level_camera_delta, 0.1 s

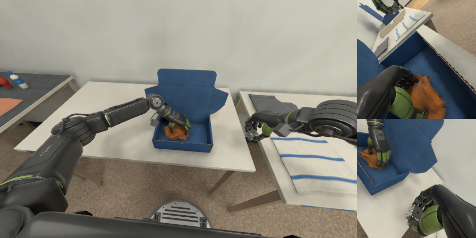R 290 386 268, -1 100 0, -29 0 96, 26, tips 15 27 125, 21 68 126, 4 68 125, -12 62 122, -28 64 109. L 1 528 379, 2 100 0, -100 2 9, 61, tips 15 -9 125, 21 -85 126, 4 -86 125, -13 -84 122, -28 -85 110. Base. Head 5 48. Camera 1354, 0 74 67, 100 0 0

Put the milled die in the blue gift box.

R500500500500500500486t501510498i500493498m500497499r500500500l500500500 L499504500500500501521t500512500i500489500m499489500r500487499l500491497 B500500500
